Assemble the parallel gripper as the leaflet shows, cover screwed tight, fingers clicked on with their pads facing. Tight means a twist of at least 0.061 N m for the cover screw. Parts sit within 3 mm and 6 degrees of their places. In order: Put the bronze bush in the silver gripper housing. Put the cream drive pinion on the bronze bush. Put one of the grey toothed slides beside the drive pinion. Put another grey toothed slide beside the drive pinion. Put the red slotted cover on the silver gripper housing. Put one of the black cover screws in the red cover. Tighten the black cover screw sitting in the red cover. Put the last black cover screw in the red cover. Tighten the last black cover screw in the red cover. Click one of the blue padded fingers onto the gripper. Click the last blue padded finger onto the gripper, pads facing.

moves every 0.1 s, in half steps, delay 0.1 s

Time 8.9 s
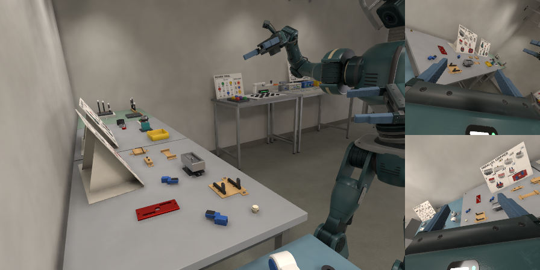C517 R548493496421530446453528584110e627514581 L593532405407506535530462587110e700564350

hold
R500494500 L500494500
R500482500e500482500 L500482500e500482500
R500466500e500464500 L500464500e500464500
R500452500e498454500 L500452500e498454498
R500450500e494456500 L500450500e496454498
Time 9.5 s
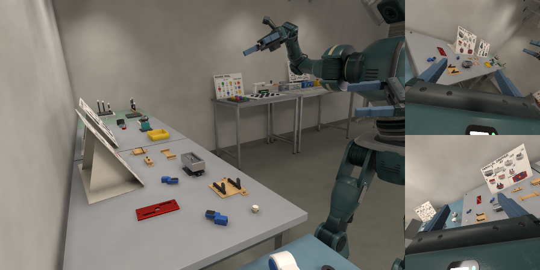C517 R548486496421530446453528584110e627508581 L593525405407506535530462587110e699557349

R500452500e496456500 L500452500e498454498
R500454500e500456500 L500454500e500456500
R500458500e502456500 L500458500e502458500
R500466500e506458500 L500466500e506462504
R500480500e510472500 L500482500e508474504
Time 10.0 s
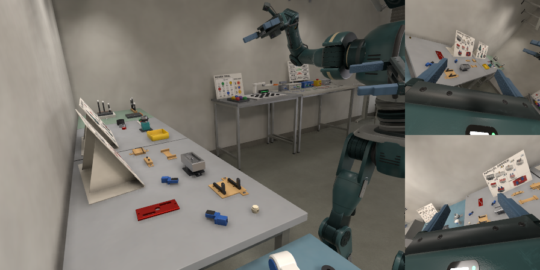C517 R548475496421530446453528584110e626496581 L593514405407506535530462587110e699546350

R500494500
hold
hold
hold
hold
B503498498
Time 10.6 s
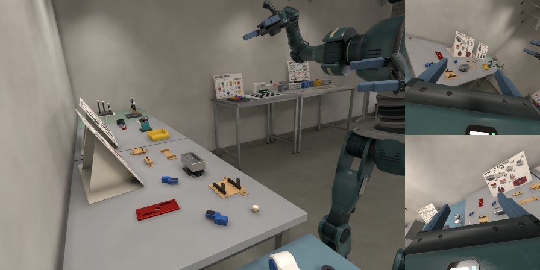C517 R548474496421530446453528584110e627495581 L593513405407507535530462587110e700545350

B509494493
B517488487
B525482481
B533476476
B540472471
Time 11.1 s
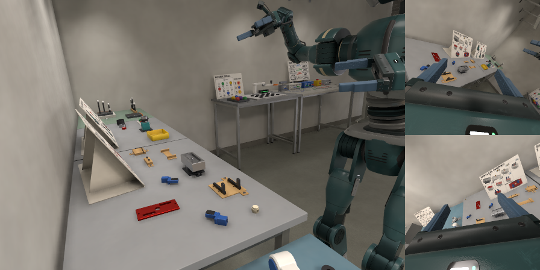C517 R538474503418530450458528586110e621495583 L578513410409506540535462586110e682545349

B545468467
B549465464
B551462461
B553461460
B554460459
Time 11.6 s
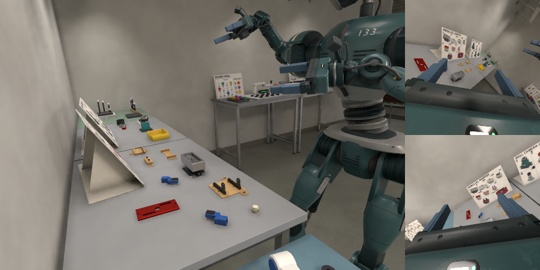C517 R512474521413530462470528591110e606495590 L539513424415506552546462580110e634545349

B553461460
B550463462
B547466465
B543469468
B537474472
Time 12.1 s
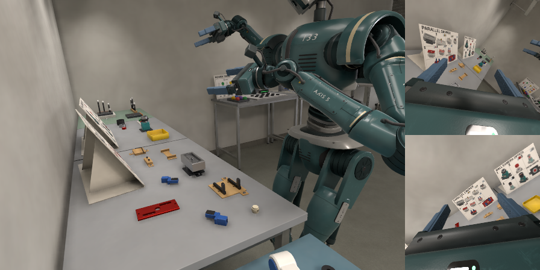C517 R489474544408530474482529594110e591495599 L502513443423507563557462573110e587545357

B530479478
B522484483
B515489489
hold
hold
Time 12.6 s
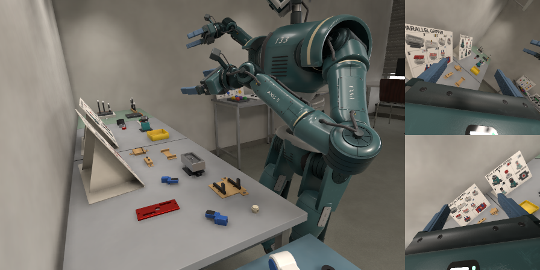C517 R480474554407530479487529595110e585495603 L488513453426507567560462570110e568545362

hold
hold
hold
R494522492504494496460 L489512484498496496460
R491544478510486494460 L480524465496492492460
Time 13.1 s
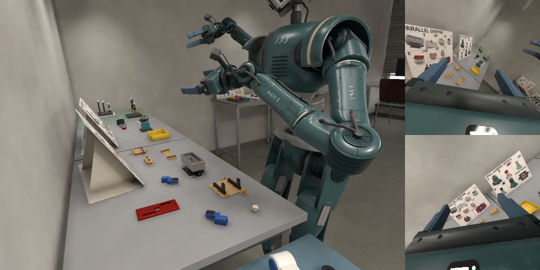C517 R481476553408531478486528595107e585495603 L488514452426508566559462571104e569544361

R487570467518476489460 L469538441491486488460
R484590459521468487460 L461548426489482486460
R482608451523462487460 L452558412487478483460
R483620443525458487460 L446566402487476481460e523476479
R485624441525454487460 L443568396487476481460e517480483
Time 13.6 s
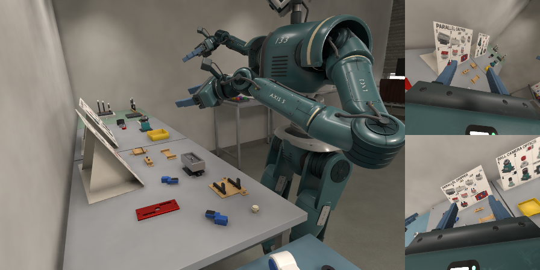C517 R477500541421546459460512591062e580494605 L478527431418524552541462583059e575538354

R489624440523452487500 L445568394485474481465e511484487
R493622442522452489500 L447568396485474481500e504486492
R495622442520452491500 L447568396485474481500e496492496
R497622442518450493500 L447568396485474481500e488496501
R499622442516448495500 L447566396485474481500e482500505
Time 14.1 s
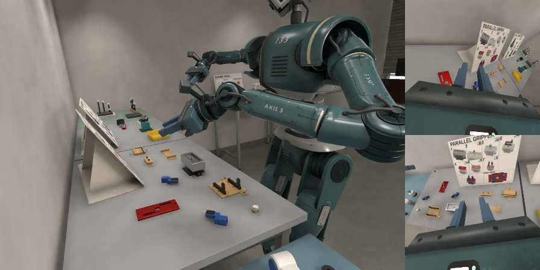C517 R475532526449561440425502566031e561494607 L464545404415544528515468594024e576535352

R503620442514448495500 L447566394485472483500
R508616444512448495500 L449566394485472483500
R508606448508454498500 L449566394485472483500
R508590456506460500500 L449564394485472483500
R507566472504474500500 L451562396485472483500
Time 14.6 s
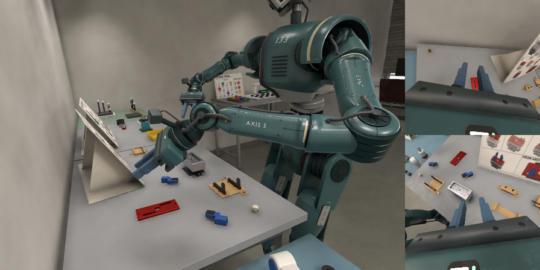C517 R477561512479568429404500528031e536500603 L451562375420560501487480597024e567536355

R503546486502486500500 L451564396485472483500
R500524496 L451562396485474485500
L453560398485474485500
R500500500500500500500 L458552408485476487500
L465546423487478489500
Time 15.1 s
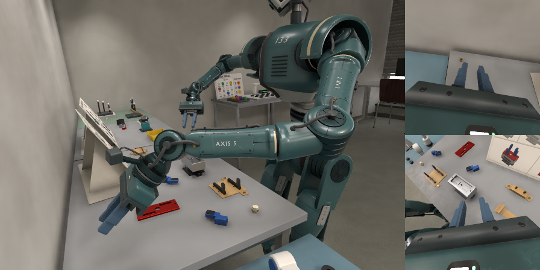C517 R478568510484568429402500522031e532502602 L439579349432570476462495593024e551535364

L476538451492486494500
L487530477496494498500
L496516492498498500500
hold
hold
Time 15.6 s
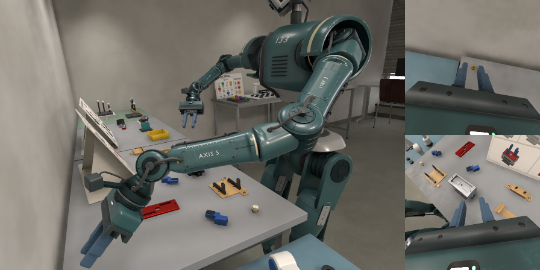C517 R478568510484568429402500522031e532502602 L436585342436571469456500590024e545535369

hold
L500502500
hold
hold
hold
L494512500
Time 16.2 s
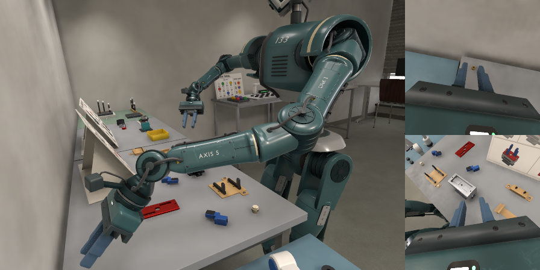C517 R478568510484568429402500522031e532502602 L436585342436571469456500590024e545535369

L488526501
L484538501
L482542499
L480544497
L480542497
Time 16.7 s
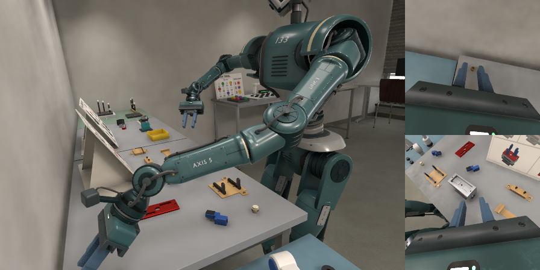C517 R478568510484568429402500522031e532502602 L432595342436571469456500590024e536535378

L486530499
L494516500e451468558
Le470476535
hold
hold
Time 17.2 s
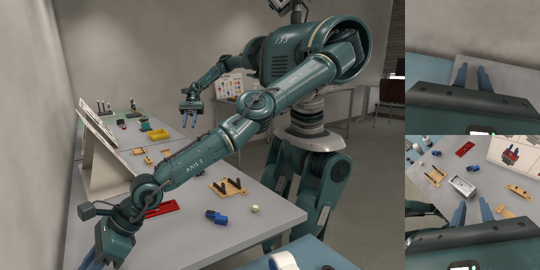C517 R478568510484568429402500522031e532502602 L430599342436571469456500590024e526529389

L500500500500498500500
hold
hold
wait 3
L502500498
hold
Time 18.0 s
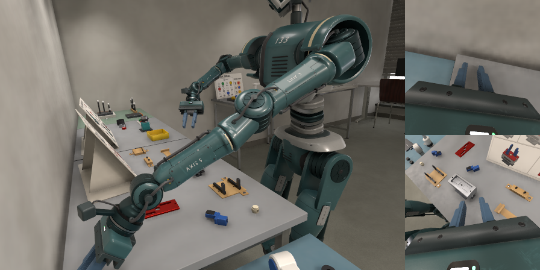C517 R478568510484568429402500522031e532502602 L430599342437571469456500590024e526529390

hold
hold
L508496490e536526452
L517496483e559536427
L529502477e553526434
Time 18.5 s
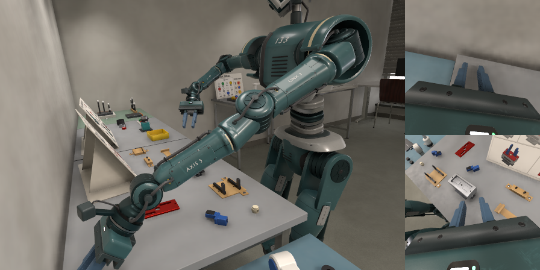C517 R478568510484568429402500522031e532502602 L431598340437571468456500590024e532533382

L525500479
L523498479
L529494479
L549492478500498498500
L569486477502496498500
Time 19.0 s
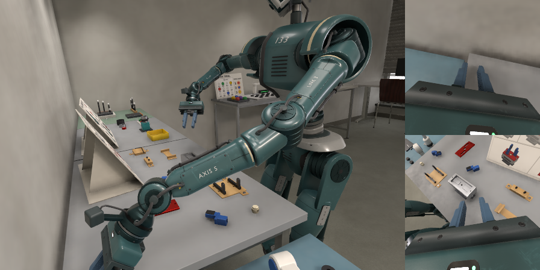C517 R478568510484568429402500522031e532502602 L438598334437570468455500589024e544535370

L578484499502496500500
L576484541
L567486571500498500500e581518466
L545498564
L524510543500498500500
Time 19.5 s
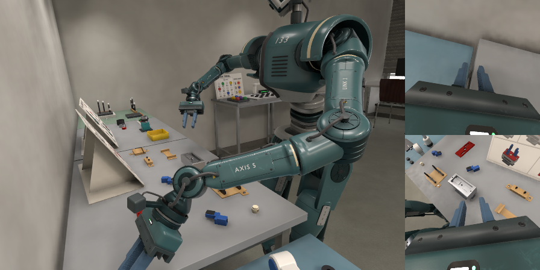C517 R478568510484568429402500522031e532502602 L457594342438571466453500588024e565539358

L507512522
hold
hold
hold
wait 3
L490504498
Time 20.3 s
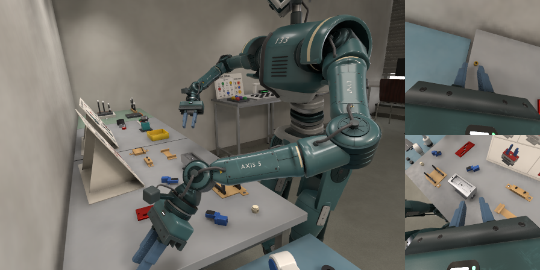C517 R478568510484568429402500522031e532502602 L459595346438571466452500588024e566540359

L480510499
L474516497
L472520497
L476520495
L482518497
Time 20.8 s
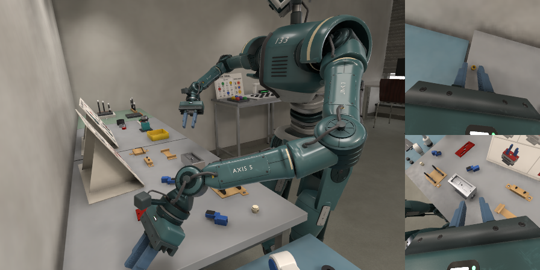C517 R478568510484568429402500522031e532502602 L453599345438571466452500588024e559541363

L488518497
L490514496
L494508498
hold
L500500500
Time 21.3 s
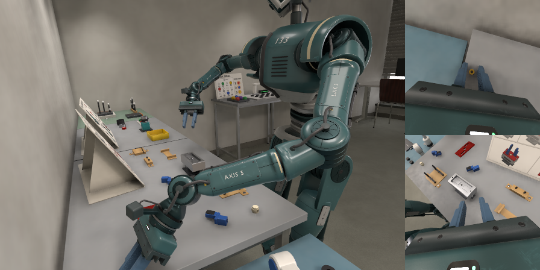C517 R478568510484568429402500522031e532502602 L450602344438571466452500588024e557542365

hold
L500500500500500500476
hold
L500500500
hold
hold
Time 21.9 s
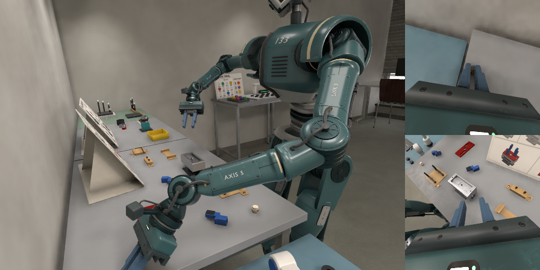C517 R478568510484568429402500522031e532502602 L450602344438571466452500588010e557542365

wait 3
L500484504
L502468510500504498500
L507464532502512496500
L515474559502520492500
L522482593501530488500
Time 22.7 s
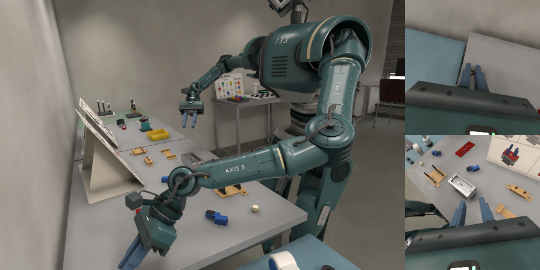C517 R478568510484568429402500522031e532502602 L451597349438572470457501590010e559540362

L529486619501540486500
L532486631501544486500
L534486633501546486500
L532484637503548488500
L532484637504548490500
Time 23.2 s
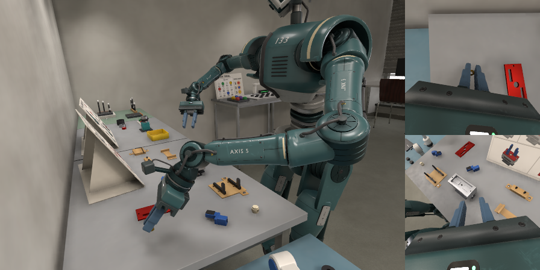C517 R478568510484568429402500522031e532502602 L458592380440579493493503600010e562538359

L532484637504548494500
L534484637504548496500
L534482637506548496500
L534482633506548498500
L534482633506548502500e475512525
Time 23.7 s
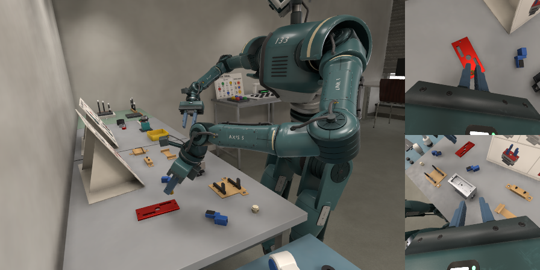C517 R478568510484568429402500522031e532502602 L467588416447582521535500594010e556538362

L534482633508548504500e469510529
L534480635508548504500e455486524
L534480633508548506500e439458519
L536480631508546510500e429444523
L536480627510544510500e427440531
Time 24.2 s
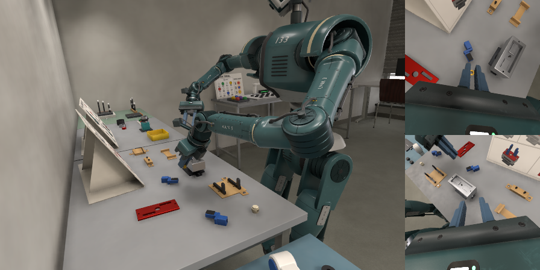C517 R478568510484568429402500522031e532502602 L475583452458578547572497569010e543532368

L531482615510540510500e432442537
L524488593508532508500e440446541
L517504559506520506500e461468532
L509514530504510504500e481486519
L502512510
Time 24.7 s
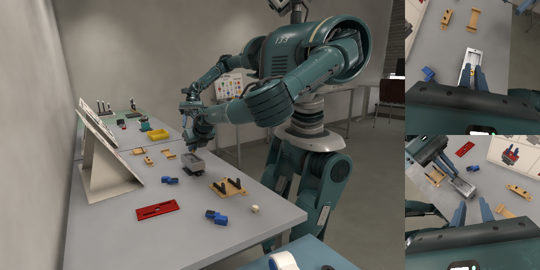C517 R478568510484568429402500522031e532502602 L481581476468571562589500546010e531522377

L500504502
hold
hold
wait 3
L494504506490500494500e477474521
L486508511482500491500e460454540
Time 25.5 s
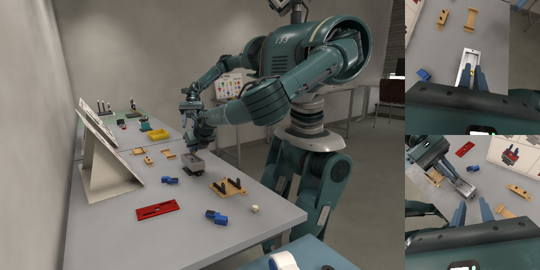C517 R478568510484568429402500522031e532502602 L481582477468571562589500546010e529520378

L485508513477500489500e460456548
L488508509482500491500e472474541
L492504506490500494500
L496502502496500498500
hold
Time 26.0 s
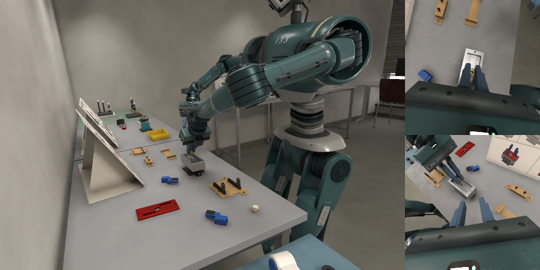C517 R478568510484568429402500522031e532502602 L479584479474582552589499546010e522514386

hold
hold
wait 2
L502510500
L502518500
L502520502
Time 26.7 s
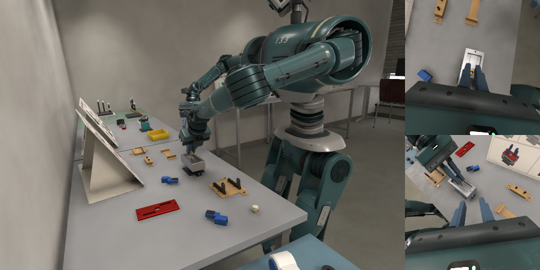C517 R478568510484568429402500522031e532502602 L479586479474582552589499546010e522515387

L500514502
L500512500
L500510500
hold
hold
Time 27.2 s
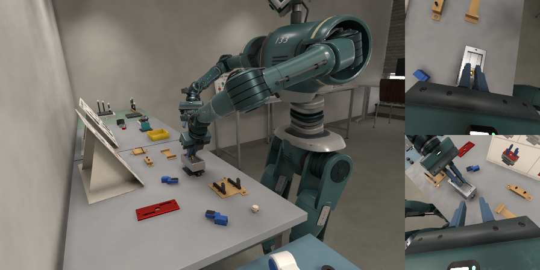C517 R478568510484568429402500522031e532502602 L479588480474581552589499546010e522517387

hold
L500510498
L500516498
L500514498
hold
hold
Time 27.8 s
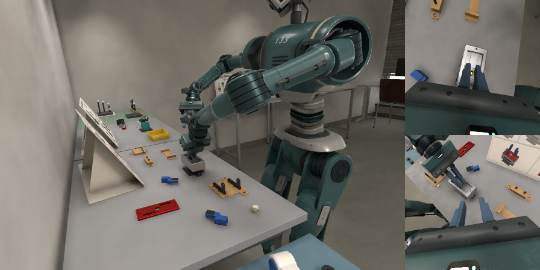C517 R478568510484568429402500522031e532502602 L479590480474581552589499546010e523518388

L500502498498500500510
L500500498498500500506
hold
hold
hold
hold
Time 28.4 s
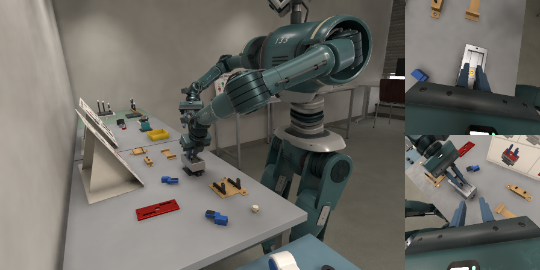C517 R478568510484568429402500522031e532502602 L479590479474582551589500546016e523518388

hold
R500500500500500500497 L500480500
L502460498502496496500
L505456484507478486500
L511466469513458473500
R500500500 L516478455518436459500
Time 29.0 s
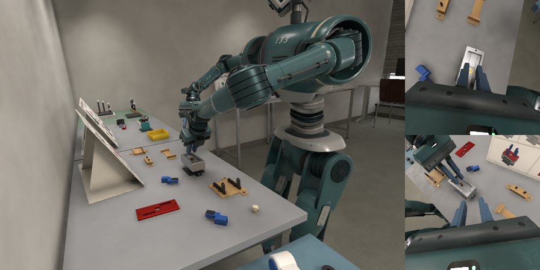C517 R478568510484568429402500522028e532502602 L480582476474582551580489559016e524514383

L520486447524422451500
L521492441526416447500
L523492441526416447500
L523492441526414445500
R502500498 L521490441526414445500
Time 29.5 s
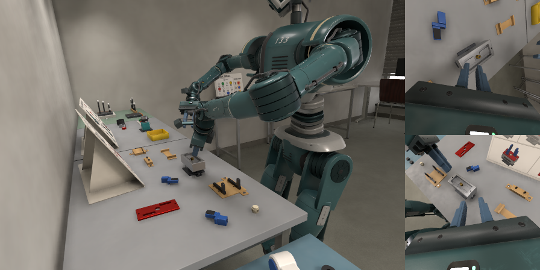C517 R478568510484568429402500522028e532502602 L486579461474582551507448585016e536519369

R509504482502496500500 L521490441526414445500
R516508461502490500500 L523490443526414447500e550502456
R527514437504482500500 L523492443526414445500
R536516418506478500500 L521492441526414445500
R544520402506474500500e422520455 L521492441526416445500
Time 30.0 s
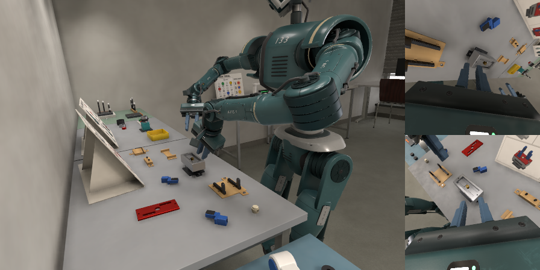C517 R483570498492570429401500511028e523505597 L492577446474582551425449543016e550521357

R547520392504470500500 L521490441526416447500
R549520386504468500500 L521490441526414447500
R553522386504470500500 L521492441526414445500
R553522386504470500500 L523492441526414445500e553484474
R551520388502468500500 L521490441526414445500e553478474
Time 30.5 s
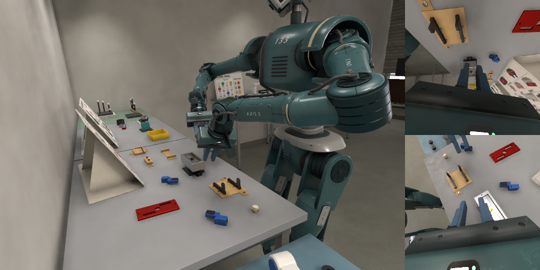C517 R497576468512573433401500483028e501513577 L498574430474582551407493464016e565519349

R549520386500468500500 L521490441526414445500
R551522386500468500500 L521492441526416445500
R553520388500470498500 L523492441526416447500
R551518388498470498500e472532375 L523492441526414447500
R549518388496468498500e484530375 L521490441526414447500
